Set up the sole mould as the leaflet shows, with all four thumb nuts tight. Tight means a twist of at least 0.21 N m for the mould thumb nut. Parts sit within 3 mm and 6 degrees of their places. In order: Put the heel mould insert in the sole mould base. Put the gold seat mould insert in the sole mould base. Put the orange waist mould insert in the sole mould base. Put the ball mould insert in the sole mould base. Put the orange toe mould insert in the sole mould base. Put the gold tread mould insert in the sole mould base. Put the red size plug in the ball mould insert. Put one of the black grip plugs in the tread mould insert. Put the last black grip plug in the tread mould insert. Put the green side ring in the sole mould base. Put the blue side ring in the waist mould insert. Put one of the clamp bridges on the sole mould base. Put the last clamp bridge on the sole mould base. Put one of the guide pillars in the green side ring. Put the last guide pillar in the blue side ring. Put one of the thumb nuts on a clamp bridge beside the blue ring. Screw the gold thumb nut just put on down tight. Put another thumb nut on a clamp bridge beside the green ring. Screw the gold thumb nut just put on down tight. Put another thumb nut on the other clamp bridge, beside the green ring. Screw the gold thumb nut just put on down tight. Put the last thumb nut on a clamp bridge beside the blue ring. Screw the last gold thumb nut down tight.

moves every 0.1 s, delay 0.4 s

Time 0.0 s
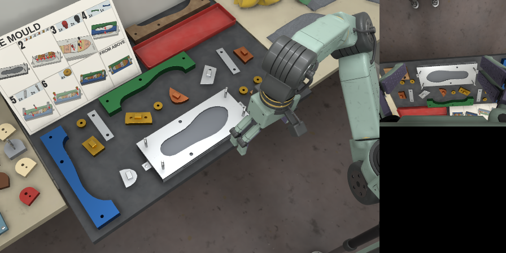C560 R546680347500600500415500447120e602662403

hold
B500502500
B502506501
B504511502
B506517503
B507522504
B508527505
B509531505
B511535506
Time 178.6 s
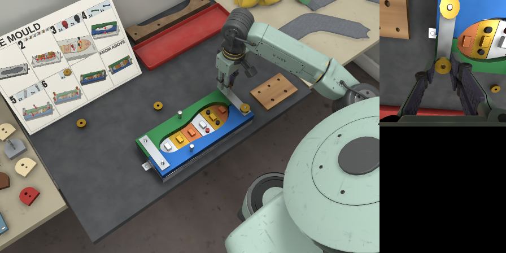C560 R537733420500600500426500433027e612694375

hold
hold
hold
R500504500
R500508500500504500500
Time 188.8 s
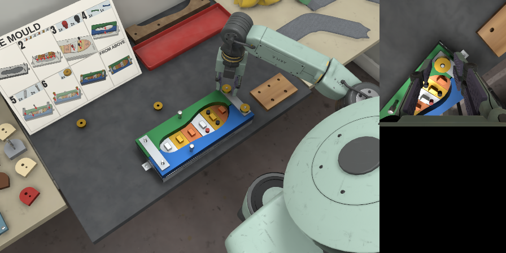C560 R537736420500600500600500491040e613692374

R500500500500440500500e500500500
R500501500500440500500e500500500
R500500500500440500500e500502501
R500500500500442500500e500499500
R500500500500440500500
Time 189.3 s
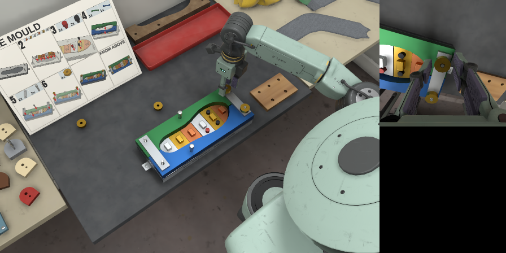C560 R536736420500600500552500585040e613691374

R500500500500440500500e500495498
R500500500500440500500
R501499500500440500500e500500500
R500500500500439500500e501499499
R500501500501441500500
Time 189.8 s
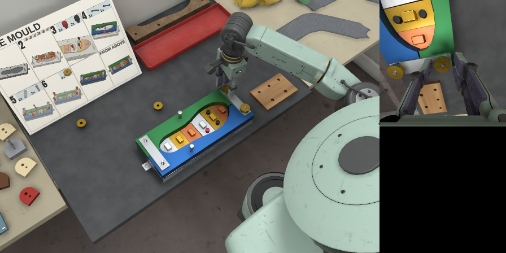C560 R536736420500600500456500590040e613692374

R500501500500441500475e500500500
R500500500500440500500e499498500
R500499500500445500500
R500500500500465500500
R499501500500488500500
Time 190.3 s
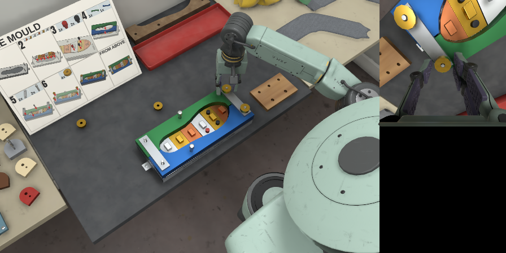C560 R537736420500600500400500499040e613692374

hold
hold
R499501500500500500500
hold
hold
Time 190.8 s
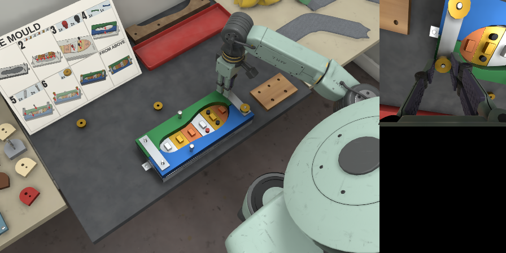C560 R537736420500600500436500423028e613694375

R499501500500525500500
R499502500500550500500
R499502500500558500500e500481493
R499502500500559500500
R499502500500560500500
R499502501500561500500
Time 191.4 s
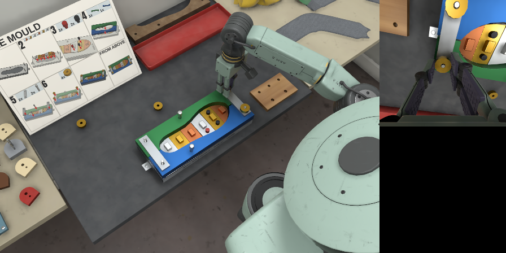C560 R537736420500600500432500426028e613693374

R499502501500560500500e499491497
R499502501500560500500e499496499
R499502501500561500500e500502501
R500502501500561500500e500500500
R500502501500559500500e500498499
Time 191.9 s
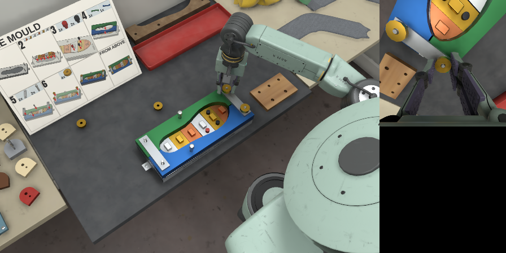C560 R537736420500600500407500536028e612683371

R500502501500560500500e500500500
R500502501500560500500e500502501
R501502501500561500500e500502501
R501502500500561500500e500501500
R501502500500561500500e500501500
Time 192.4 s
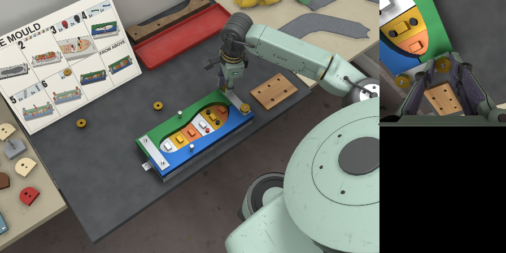C560 R536736420500600500491500600028e612682370

R501502500500559500500e500502501
R501502500500560500500e500502501
R501502500500560500500e499496499
R501502500499560500500e500500500
R501502500499560500500e500500500
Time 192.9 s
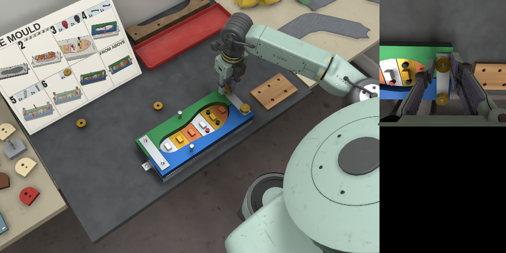C560 R536736420500600500586500551028e612682370

R500502499500560500500e501504501
R500502499500560500500e500500500
R499502499500560500500e500502501
R499502500500559500500
R499502500500553501514e498491497
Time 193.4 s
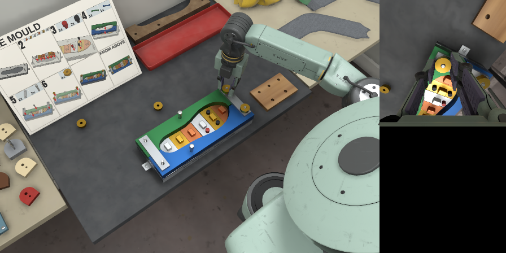C560 R536736420500600500590500456028e612681370

R499501500500510501512
R500500500500465500500
R500499500500445500500
R500500500500440500500
R500500500500441499500
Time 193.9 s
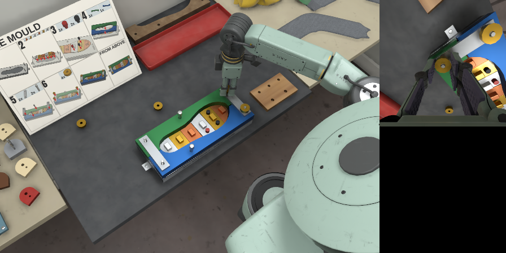C560 R537737420500600501492501400030e611679370

R500500500500440499500e500521508
R500500500500440500500
R501501500500440500500e501503500
R500500500500440500500
R500500499500441500500e499495499
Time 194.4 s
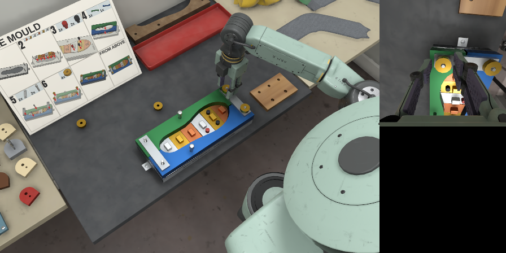C560 R536736420500600501565501424040e613688373

R500500500500440500500
R500499500500441500500e500502501
R500500500500441500500e499495499
R500500500500440500500
R500500500500440500500e500500500
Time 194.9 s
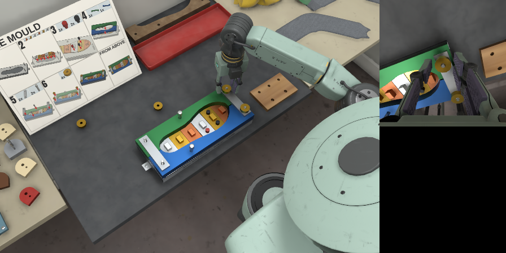C560 R536736420500600500597500526040e613691374

R500501500500441500500e500500500
R500500500501441500500e500498499
R500500500500440500500e500497499
R500500500500441499500
R500500500500441500500e500499500
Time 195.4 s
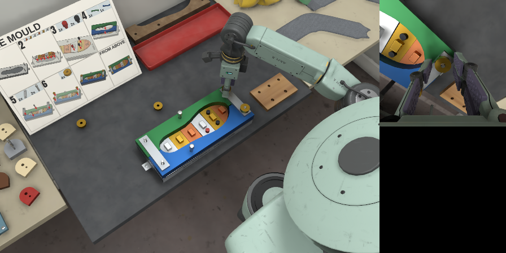C560 R536736420500600500509500600040e613692374

R500501500500441500500e501499499
R501500500500440500500e500501500
R500500500500441500500e500498499
R500500500500442500475
R500500500500441500500
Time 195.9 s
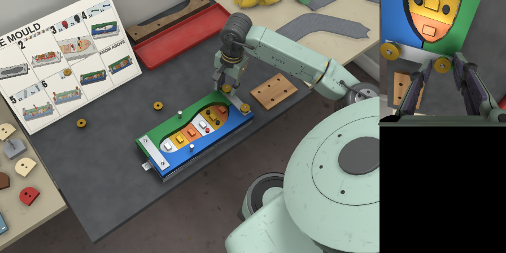C560 R536737420500600500414500552040e613692374

R500501500500445500500
R500500500500465500500
R500500500500491500500
R499500500500520500500
R499501500500543500500
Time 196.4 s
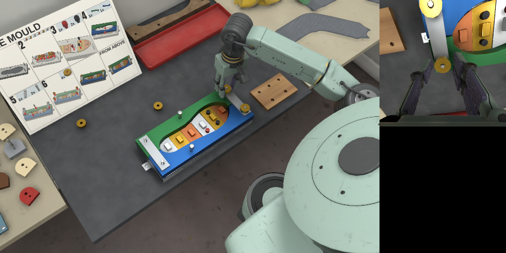C560 R536736420500600500416500446036e613694375

R499501500500552500500e501483494
R499501500500554500500
R500501501500553500500
R500501501500553500500
R500501501500553500500
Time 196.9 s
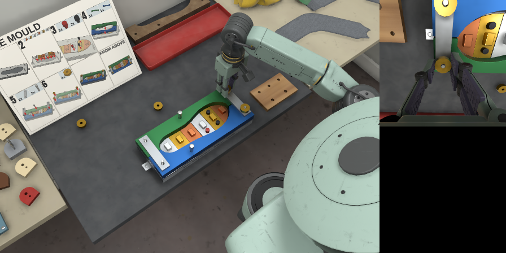C560 R537737420500600500416500446028e613695375

R499501501500553500500
R500501501500554500500
R500500501500552500500e499495498
R500500501500553499500
R500500501500554499500e500501501
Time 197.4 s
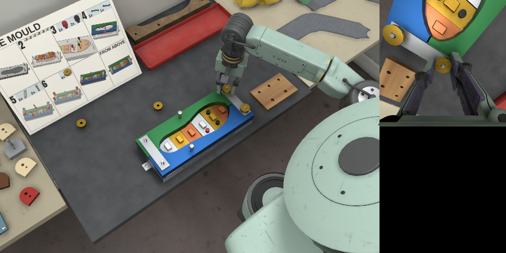C560 R537737420500600500409500542028e612686372

R500500501500554500500e500501501
R501500501500554500500e501503501
R501500501500553500500e500501500
R501500501500553500500e499497499
R501500500500555499500e500500500
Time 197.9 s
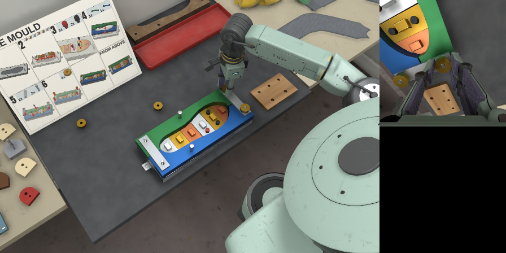C560 R536737420500600500486500599028e612682370

R501500499500551499500
R501500499500532500500
hold
R501500501500503499500
hold
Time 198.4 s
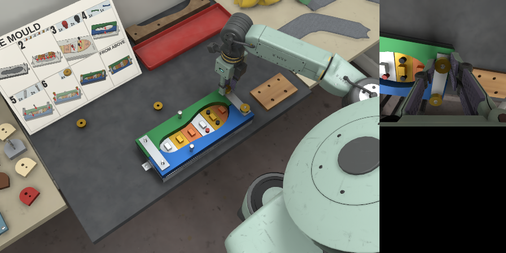C560 R536737420499600500569500572028e612682371

hold
R500500501501525500500e502510504
R500500501501550500500
R500500500500558500500e501503501
R500500499500556500500
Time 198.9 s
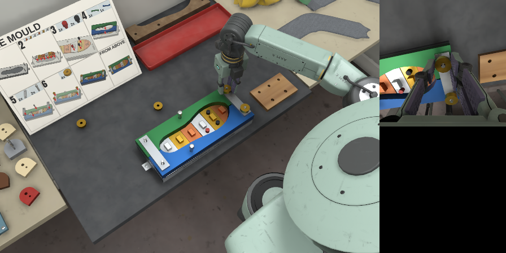C560 R536737420500600500591500541028e611680370

R500500500500535500500
Re499499500
R501500500500503500500
hold
hold
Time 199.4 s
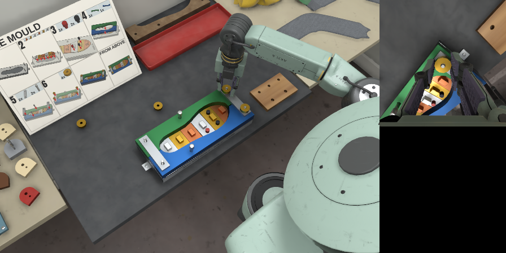C560 R536737420500600500594500466029e612682370

R500500500500500500514
hold
hold
hold
hold
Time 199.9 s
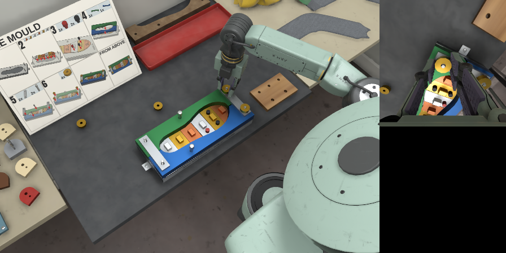C560 R536737420500600500589500455028e612681370

hold
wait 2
R500490500
R500479500
R499471499500497500500
R495471499500492500506e493496504
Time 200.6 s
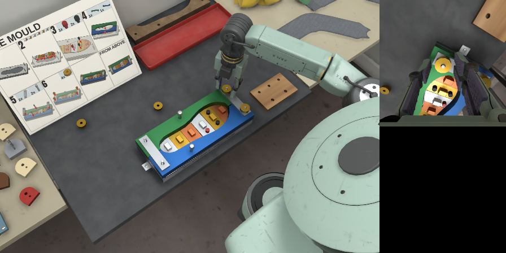C560 R536737420500600500589500455042e612681370

R486479498500480500500e489504512
R477490497500467500500e485509518
R471498496500458499500
R469502495500453499500
R466505495500450500500
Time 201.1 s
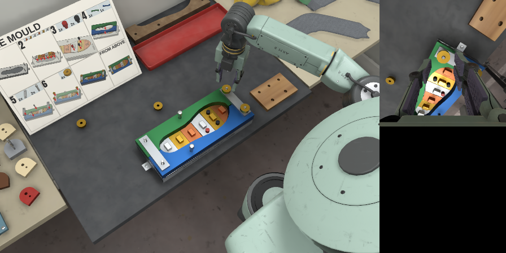C560 R535726420500600501592501460043e610678370

R466507495500451500500
R466509495500451500500
R467510495500451500500e476502513
R466511495500450500500e475501512
R467511495500451500500
